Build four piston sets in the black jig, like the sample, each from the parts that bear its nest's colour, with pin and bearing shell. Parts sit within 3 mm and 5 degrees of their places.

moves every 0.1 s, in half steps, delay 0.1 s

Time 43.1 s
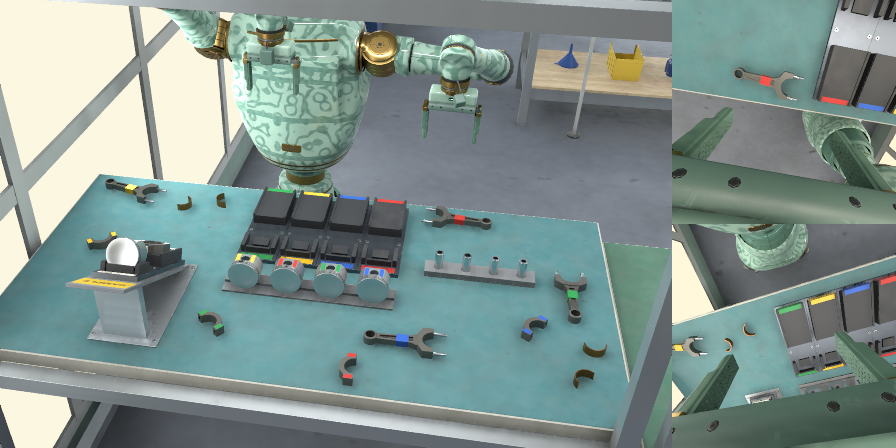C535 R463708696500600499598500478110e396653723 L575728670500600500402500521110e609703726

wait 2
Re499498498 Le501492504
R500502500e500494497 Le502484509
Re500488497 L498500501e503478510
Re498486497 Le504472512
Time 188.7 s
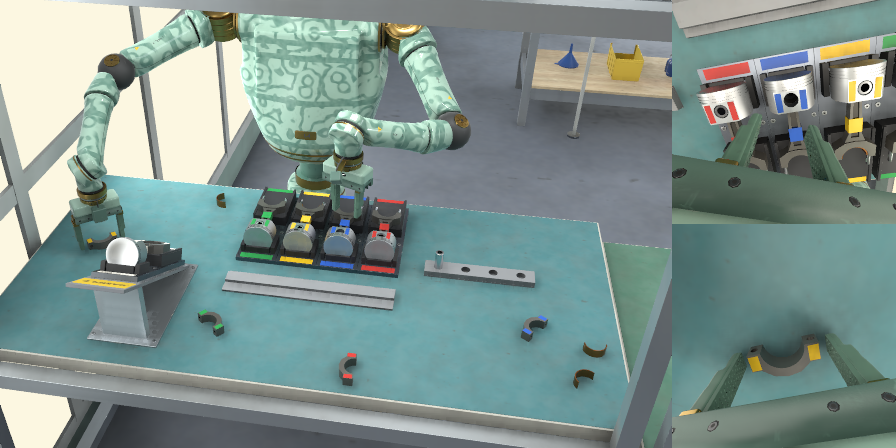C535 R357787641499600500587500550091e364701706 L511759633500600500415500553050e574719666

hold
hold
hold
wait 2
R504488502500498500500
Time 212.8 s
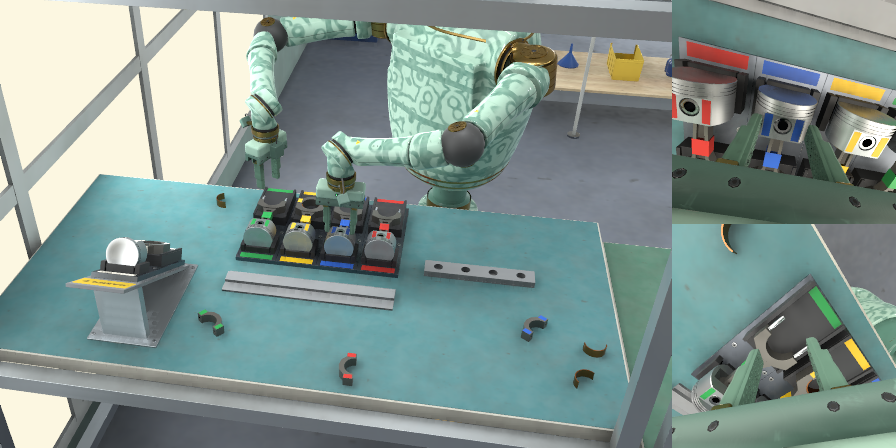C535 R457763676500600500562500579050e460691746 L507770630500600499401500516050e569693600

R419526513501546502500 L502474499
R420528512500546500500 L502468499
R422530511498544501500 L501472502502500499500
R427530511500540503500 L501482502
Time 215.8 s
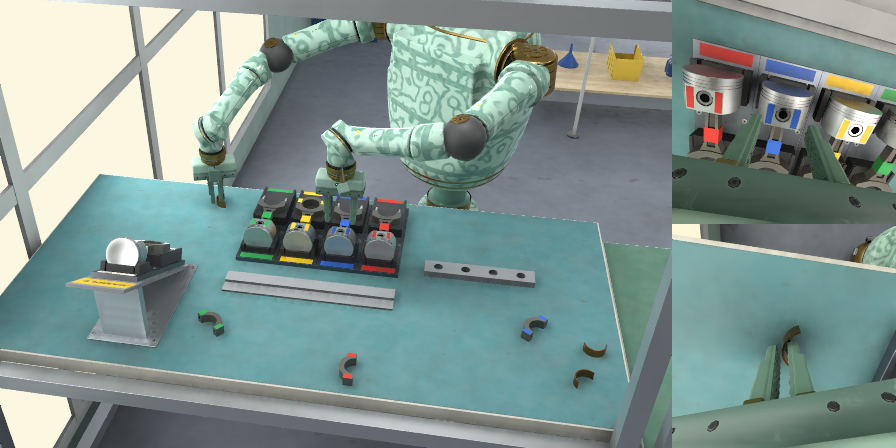C535 R423786689499600501598501519004e463703742 L507763630500600500401500516050e569688599

hold
hold
hold
R503490500
R506478498500496500500
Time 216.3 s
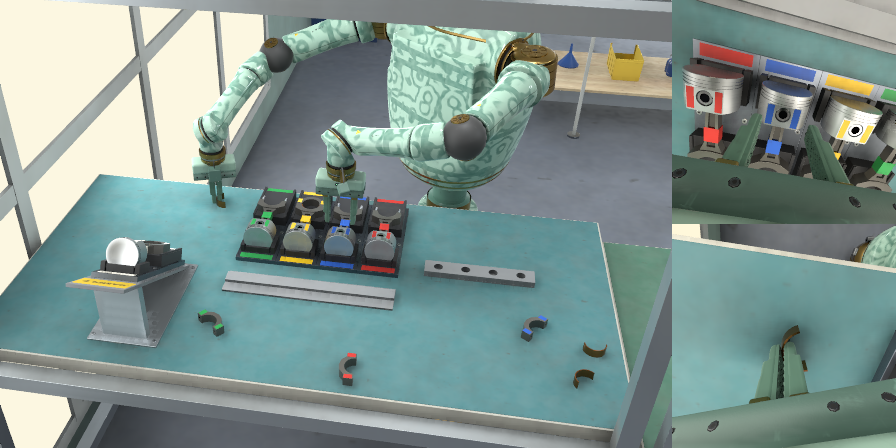C535 R423786689499600501598501519004e463703742 L507763630500600500401500516050e569688599

R519464492500482500500
R536456487500470500500
R551450480500458500500
R560450476500448497500e491470512
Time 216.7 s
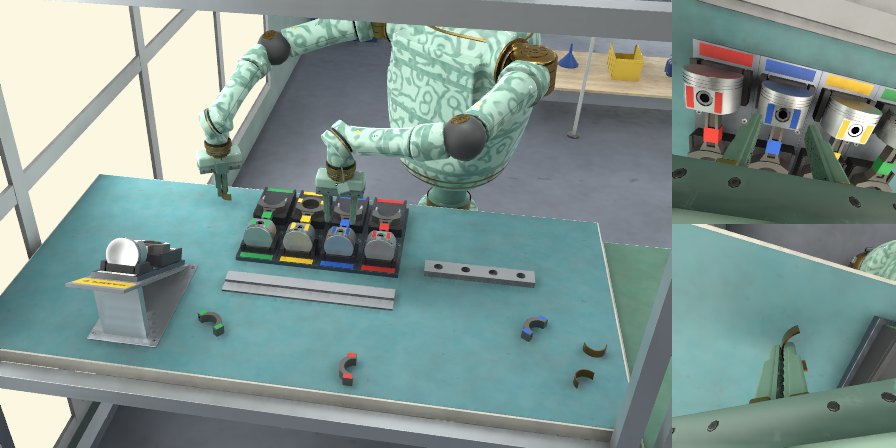C535 R428778687498600500594501535004e462699746 L507763630500600500401500516050e569688599

R563450473500446497500
R565454472502444499500
R567468473502442499500
R569482471502438499500
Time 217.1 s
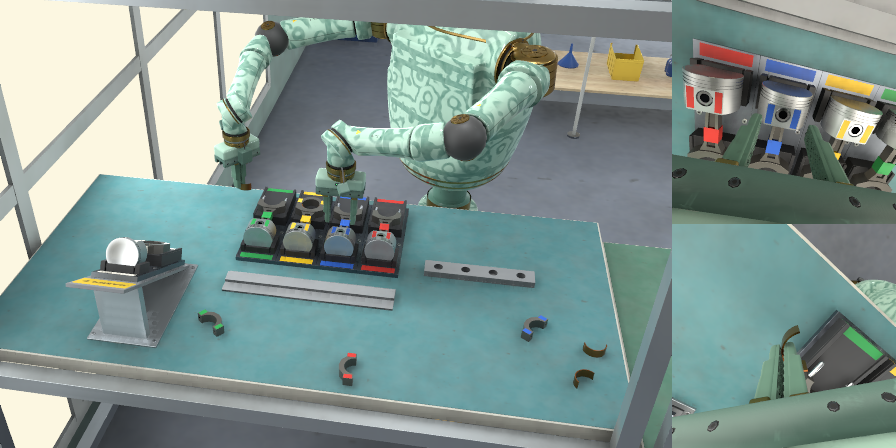C535 R441768681499600500572501570004e460694748 L507763630500600500401500516050e569688599

R571494470500440500500
R567502473499444498500
R557506478499450498500
R546508481500460500500
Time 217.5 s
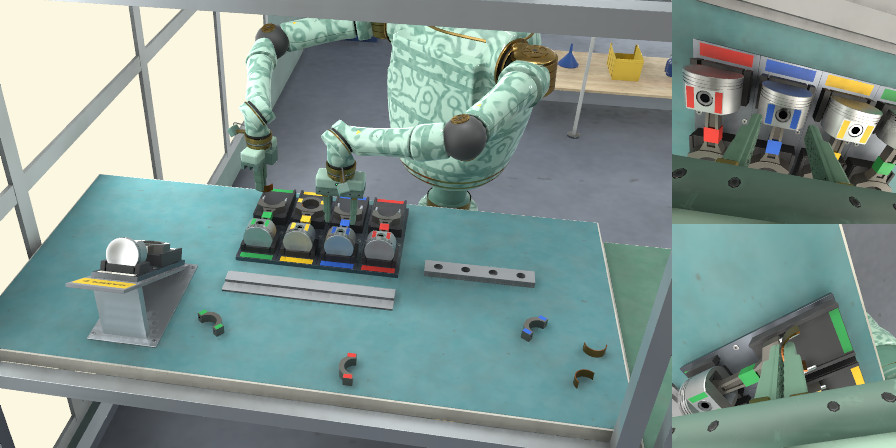C535 R456767675499600500535500594004e461695745 L507763630500600500401500516050e569688599

R530508487500474500500
R517508492500486500500
R508504497
hold
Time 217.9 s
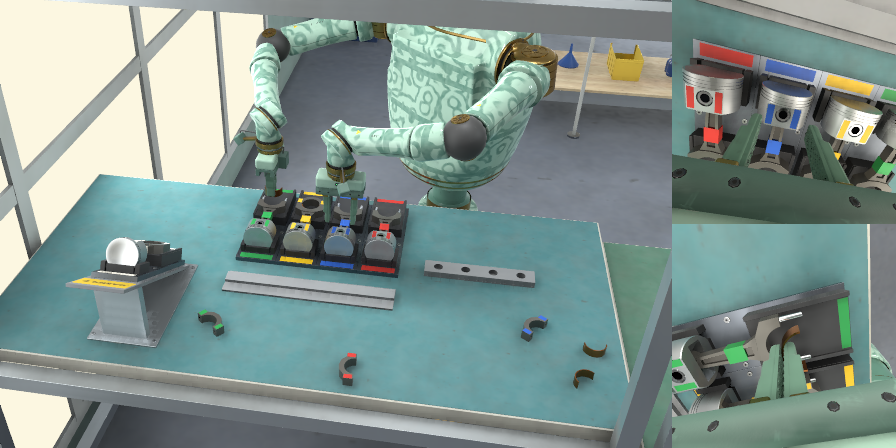C535 R462769672499600500518500598004e461697742 L507763630500600500401500516050e569688599

hold
R501502502
R501506502
R500512500
R500518500
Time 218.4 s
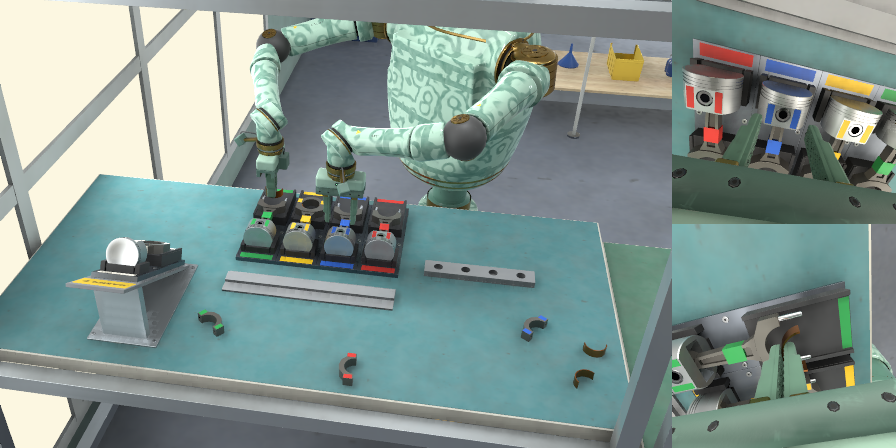C535 R462770672499600500519500598004e462697742 L507763630500600500401500516050e569688599

R502520499
R502520499
R500518500
R500514500497498500500
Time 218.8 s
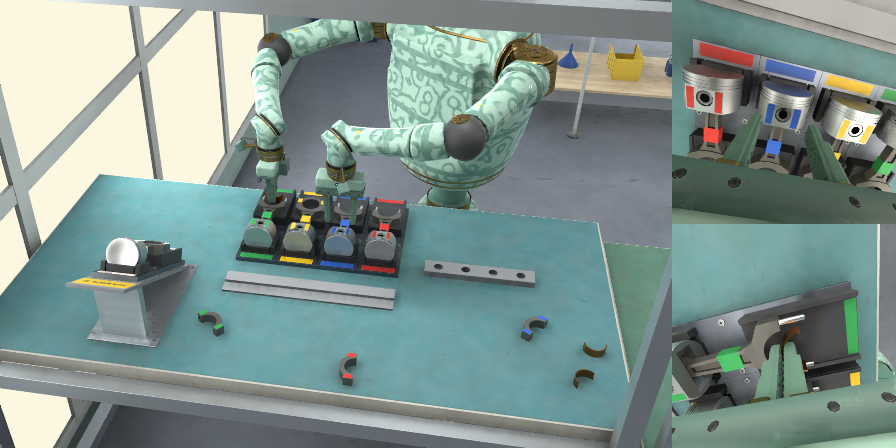C535 R462775672499600500519500598004e462700741 L507763630500600500401500516050e569688599

R501510502
R501506502500500500500
hold
hold
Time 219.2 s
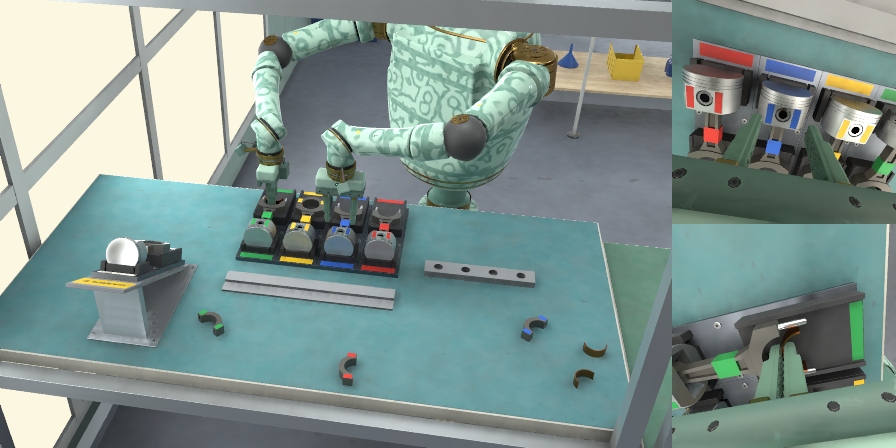C535 R462777672499600499518501598004e463701741 L507763630500600500401500516050e569688599

R502500499500500500510
R500500500500500500508
R501500502
hold
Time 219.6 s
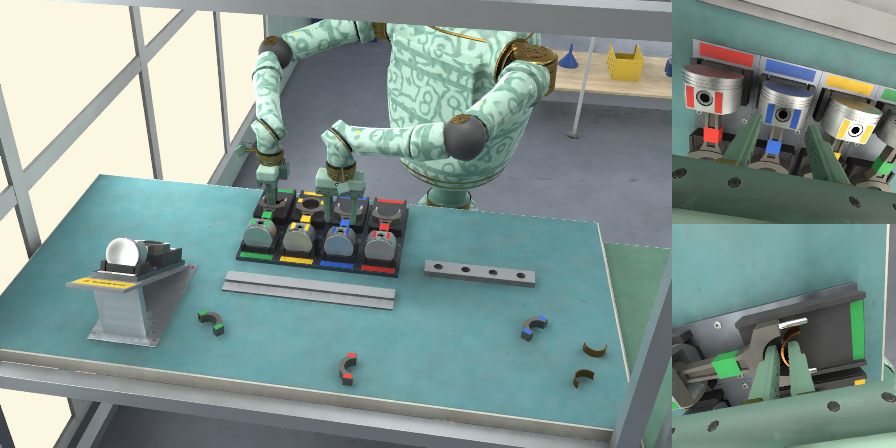C535 R462777672499600500518500598012e463701741 L507763630500600500401500516050e569688599

hold
hold
R500492500
R500482500
R500478500
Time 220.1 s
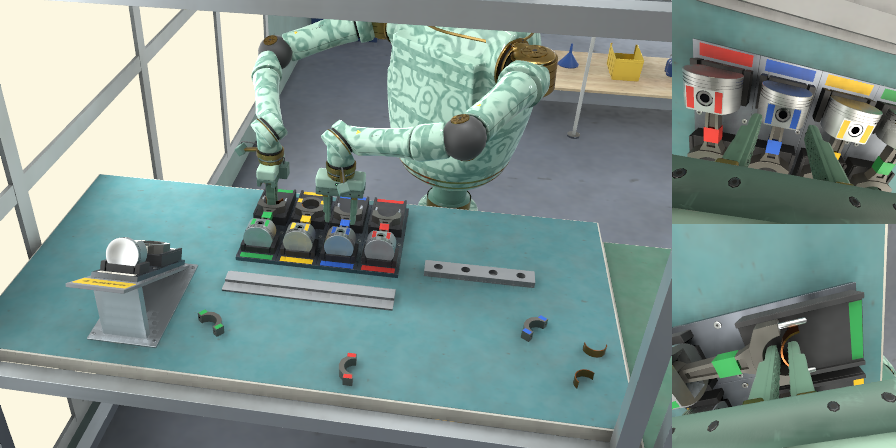C535 R462776672499600500518500598012e463701741 L507763630500600500401500516050e569688599

R501480502
R502486509500498500500
R504492518
R506500523500498500500
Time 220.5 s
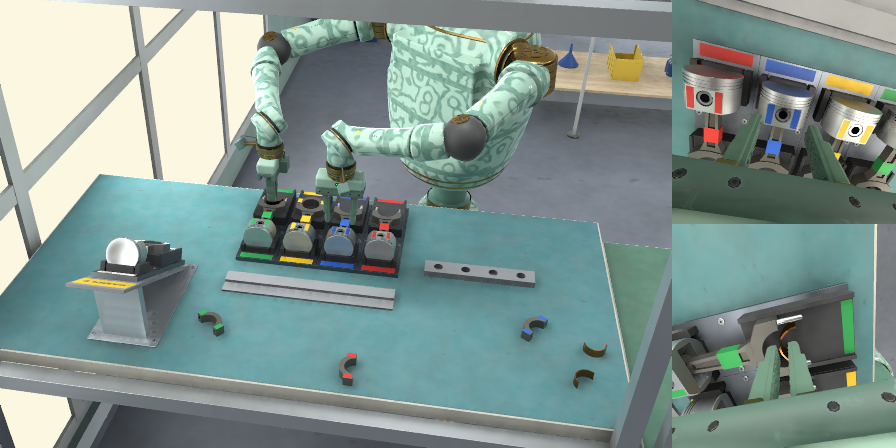C535 R462773673499600500517500599012e462699742 L507763630500600500401500516050e569688599

R504504522
R504512515
R502518509
R501520504
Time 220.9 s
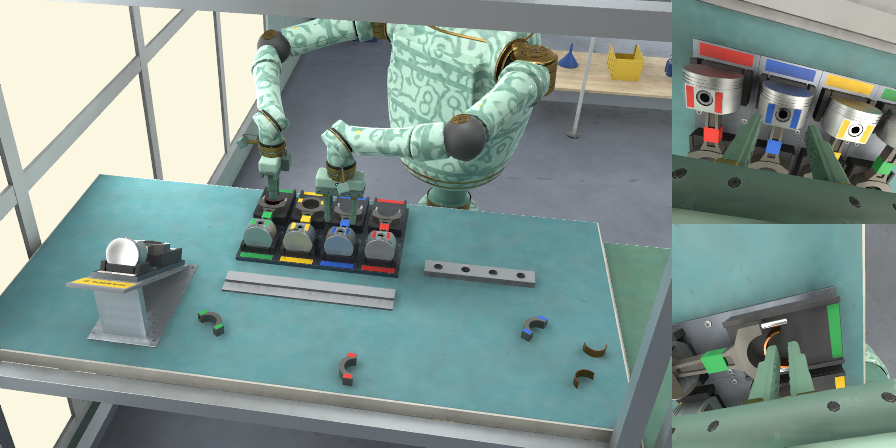C535 R463774677499600500516501599012e462699746 L507763630500600500401500516050e569688599

R500518500
R501512494
R500504490
R499500486
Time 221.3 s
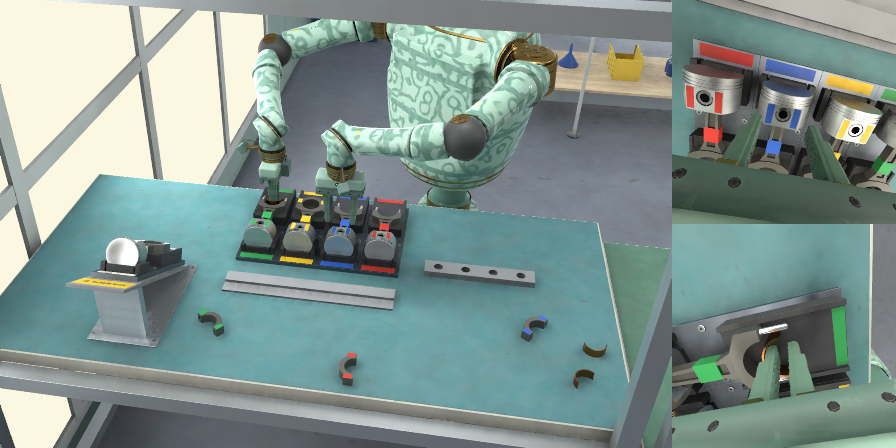C535 R462778676499600500516500599012e462701746 L507763630500600500401500516050e569688599

R499500486
R499500486
R499498486
R499498488
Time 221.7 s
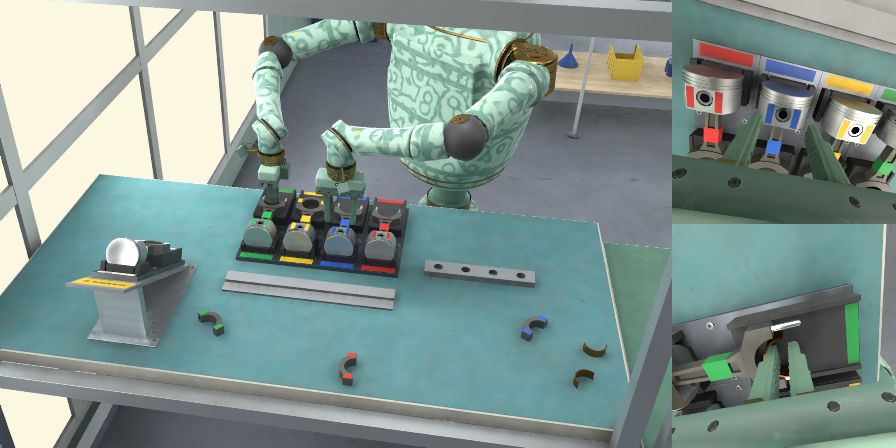C535 R462778673499600500516500599012e463702742 L507763630500600500401500516050e569688599

R498498491
R499500496
R500500497
R502498503
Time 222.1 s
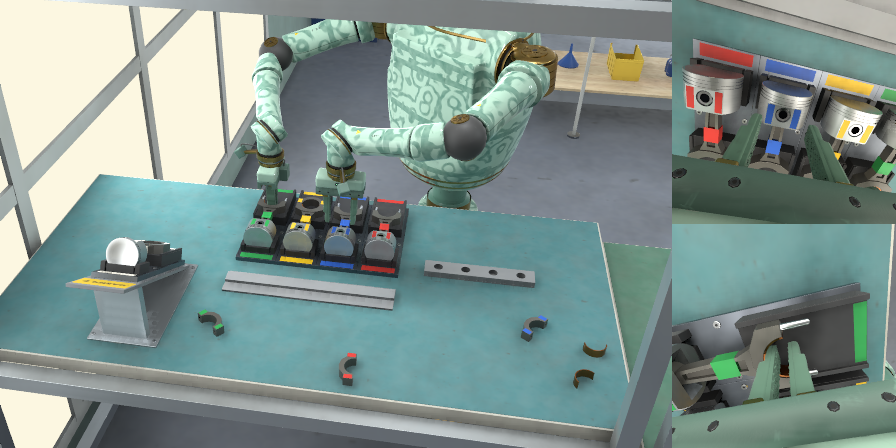C535 R462778671499600500516500599012e463702740 L507763630500600500401500516050e569688599

R502494509
R500484510e493484508
R501474507
R502464503
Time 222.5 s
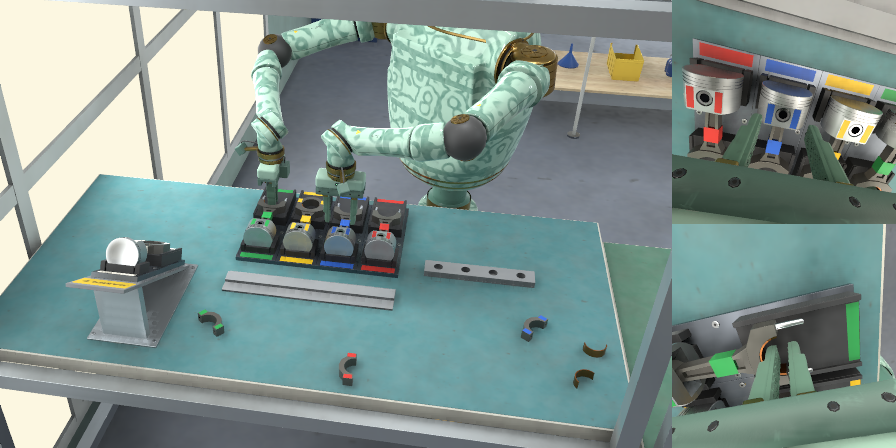C535 R462776673499600500517501599012e462701742 L507763630500600500401500516050e569688599

R502462503
R501468502
R500478500
R500488500
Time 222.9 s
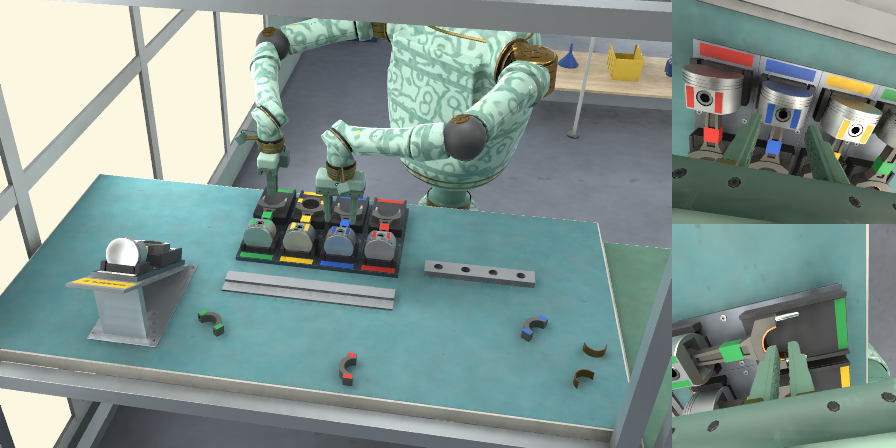C535 R462769673499600499517501599012e461696743 L507763630500600500401500516050e569688599

hold
hold
hold
R501490502500500500539 L511498491500502500500
R501478502 L524498481500504500500
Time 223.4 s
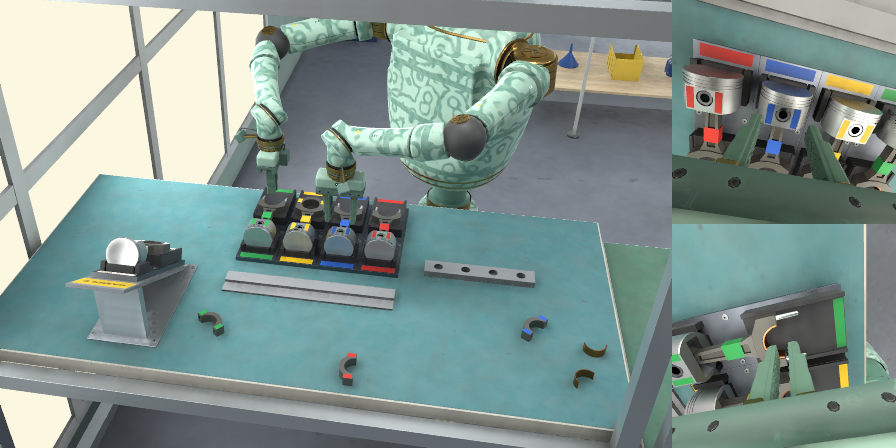C535 R462768673499600500517500599012e461696743 L507763630500600500401500516050e569688599

R502460499 L541498465501510502500
R502444499502500499500 L559496449500514500500
R500440500 L575496436500516500500
R501448502 L580498430500516500500
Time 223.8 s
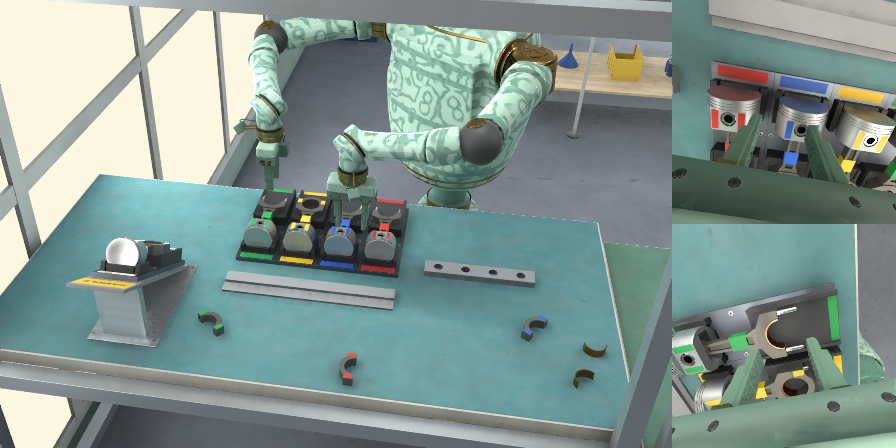C535 R462760673499600500517500599051e460691744 L515763622500600500403500522050e579688593

R501464502 L581500429500516500500
R500476500 L583502427502518499500
L583504427500518497500
L580506427499518498500
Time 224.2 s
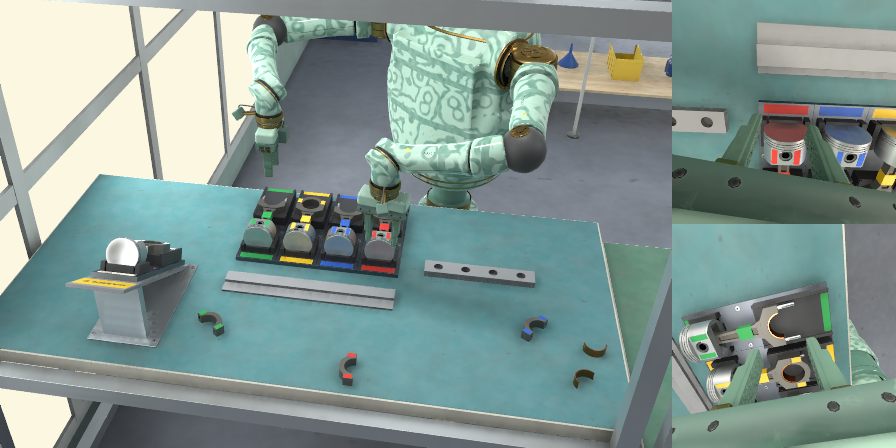C535 R462751673500600500517500599051e459687744 L533763606500600501406499535050e600687585

R501500502 L582506426500518500500
L581506429500518500500
L581508429499518498500
L580510427499516498500
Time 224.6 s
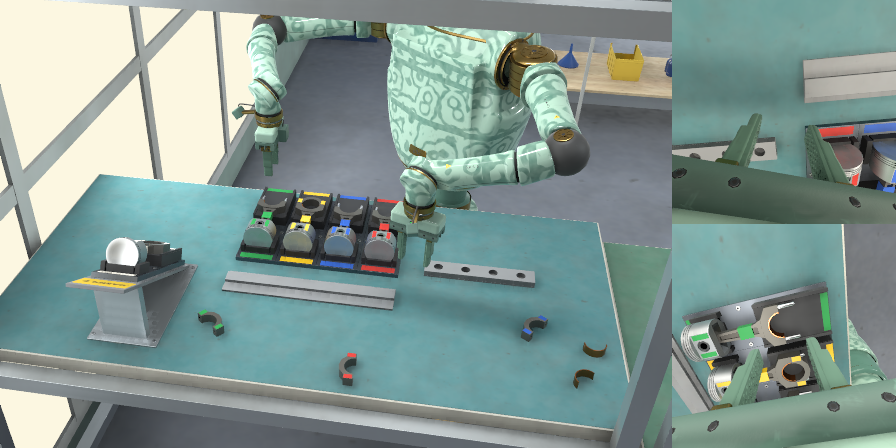C535 R462751673500600500517500599051e459686744 L551764590500600501412499548050e620688584

L580510427500516500500
L580510427498518501500
L582512426497518500500
L582512426499518498500
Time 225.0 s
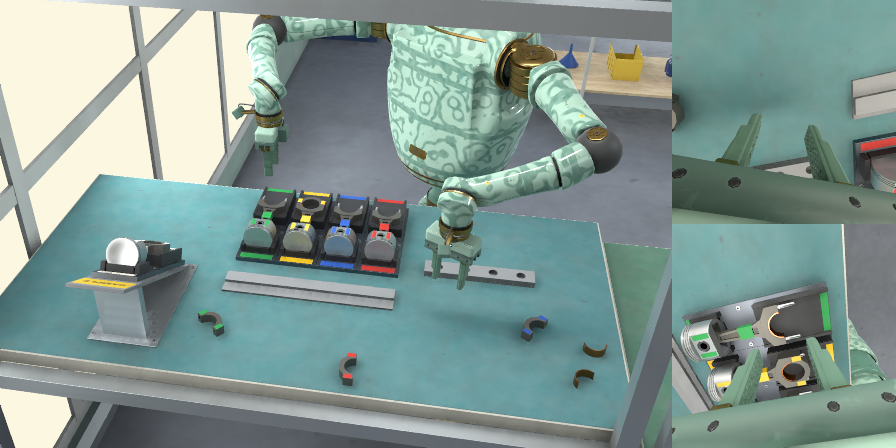C535 R462751673500600500517500599051e459686744 L566766576500600501418500557050e636687586

L580512427499518498500
L578514428500518500500
L580514427498518501500
L580514427497516500500
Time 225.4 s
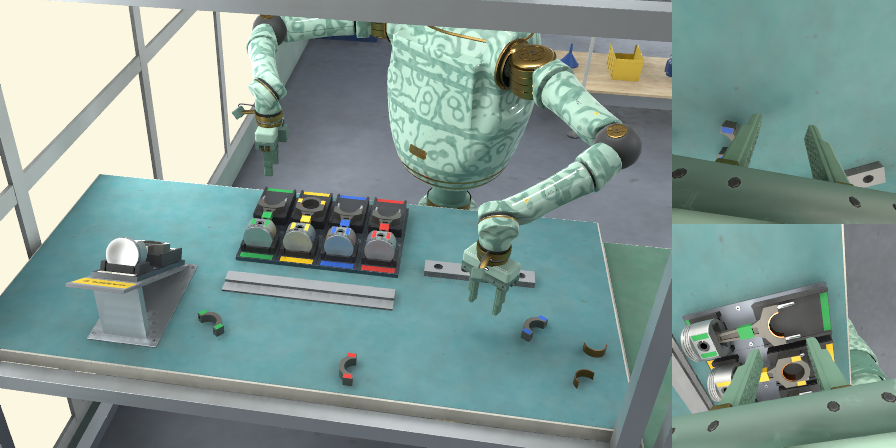C535 R462751673500600500517500599051e459686744 L587769558501600501428500569050e645687589

L582516426499516498500
L580516427499518498500
L580516427497518500500
L577518429497518500500e486510495
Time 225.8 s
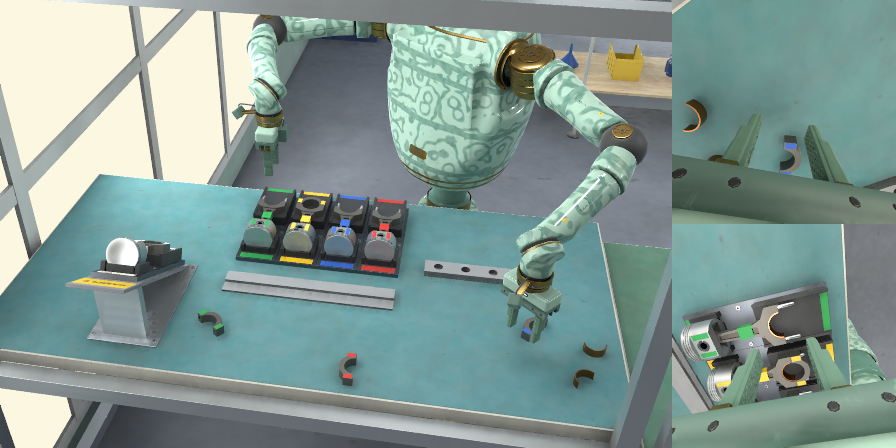C535 R462751673500600500517500599051e459686744 L604773542501600501437500578050e648688591

L566516438497516500500e478510492
L552512449497512500500
L534508466497508500500
L522504480499504498500
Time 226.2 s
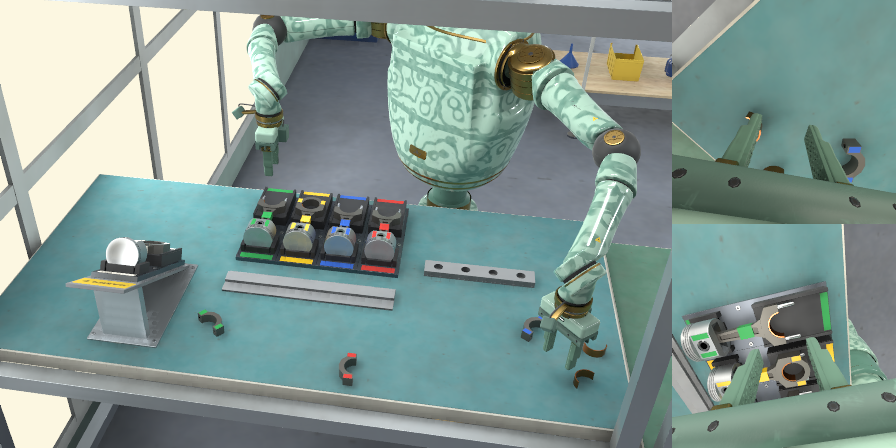C535 R462751673500600500517500599051e459686744 L619776529501600500447500585050e644690589

L511500491499502498500
hold
L498500501
hold
